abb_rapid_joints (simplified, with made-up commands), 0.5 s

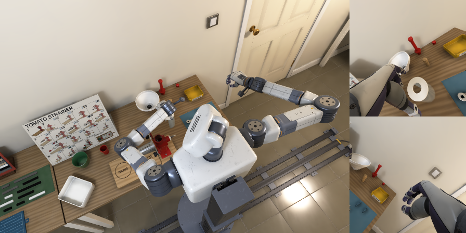R joints 80 101 -96 126 48 -21 40, 477 -399 1123, 37 8 -93, 91 19 38, 8, tips 15 35 125, 23 59 125, 6 59 125, -10 40 66, -22 39 60. L joints 57 18 -77 94 25 -84 80, 568 2 974, -2 -5 -100, -99 -12 3, 72, tips 15 12 123, 15 -106 123, 7 -44 74, -10 -40 66, -22 -39 59. Torso joints 839. Base. Camera -215 212 2270, 48 -16 -86, -43 -90 -7
T_ROB_R: MoveAbsJ [80.0,101.0,-96.1,125.7,47.7,-21.0,39.8], v10, fine, tool0;
T_ROB_R: g_MoveTo 8.4;
T_ROB_R: Set_thumb [15.5,35.3,124.6];
T_ROB_R: Set_index [23.4,58.7,125.3];
T_ROB_R: Set_middle [6.1,58.8,125.4];
T_ROB_R: Set_ring [-9.6,40.2,66.4];
T_ROB_R: Set_little [-21.6,39.2,60.1];
T_ROB_L: MoveAbsJ [57.1,18.4,-77.4,94.1,24.9,-83.5,80.3], v10, fine, tool0;
T_ROB_L: g_MoveTo 72.1;
T_ROB_L: Set_thumb [14.8,12.2,123.0];
T_ROB_L: Set_index [14.5,-106.0,123.4];
T_ROB_L: Set_middle [6.6,-43.8,74.2];
T_ROB_L: Set_ring [-10.0,-40.1,66.0];
T_ROB_L: Set_little [-21.7,-39.4,59.1];
Set_torso [839.4];
Set_base [0.0,0.0,0.0];

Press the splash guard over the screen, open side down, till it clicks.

T_ROB_R: MoveAbsJ [80.0,101.1,-96.1,125.6,47.8,-20.7,39.6], v10, fine, tool0;
T_ROB_R: g_MoveTo 8.7;
T_ROB_R: Set_index [24.0,59.0,125.3];
T_ROB_R: Set_middle [6.1,58.7,125.4];
T_ROB_R: Set_ring [-9.7,40.2,66.4];
T_ROB_R: Set_little [-21.4,39.2,60.1];
T_ROB_L: MoveAbsJ [57.3,15.1,-79.5,90.7,21.4,-85.0,80.9], v30, fine, tool0;
T_ROB_L: g_MoveTo 72.2;
T_ROB_L: Set_thumb [14.8,12.7,122.5];
T_ROB_L: Set_index [14.6,-106.1,123.4];
T_ROB_L: Set_middle [6.6,-43.7,73.5];
T_ROB_L: Set_ring [-10.1,-40.2,65.7];
T_ROB_L: Set_little [-21.5,-39.4,59.2];
Set_base [0.1,0.2,0.0];
